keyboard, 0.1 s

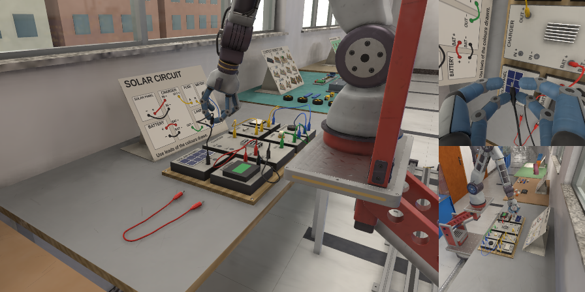R -16 282 957, -25 95 18, 88 30 -36, 22, tips 18 -20 130, 18 18 128, -18 14 145, -18 -10 144. Base. Camera 451, 0 37 93, 100 1 0

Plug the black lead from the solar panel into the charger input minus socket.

> d7 f1 w3 k3 e2
